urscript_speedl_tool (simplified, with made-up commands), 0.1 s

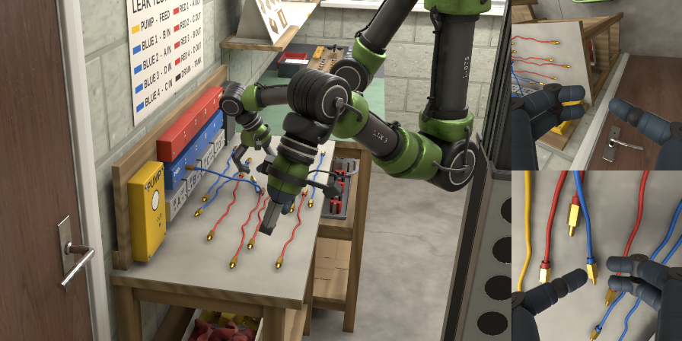R 7 708 1618, -6 100 -1, -98 -6 -17, 20, tips 0 -18 128, 12 18 130, -12 19 130. L 41 471 884, -15 90 41, -35 34 -87, 24, tips 0 21 130, 12 -20 130, -12 -20 131. Base. Camera 1614, 1 40 92, 100 -2 0

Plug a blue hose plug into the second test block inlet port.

right: speedl(in_tool([-0.007, -0.003, 0.017, 0.00, 0.00, 0.00]), a=5)
right: rq_move(206)
right: set_thumb([0.000, 0.000, 0.000])
right: set_index([0.000, 0.000, 0.000])
right: set_middle([0.000, 0.000, 0.000])
left: speedl(in_tool([0.000, 0.000, 0.000, 0.00, 0.00, 0.00]), a=5)
left: rq_move(206)
left: set_thumb([0.000, 0.000, 0.000])
left: set_index([0.000, 0.000, 0.000])
left: set_middle([0.000, 0.000, 0.000])
set_base([0.000, 0.000, 0.00])
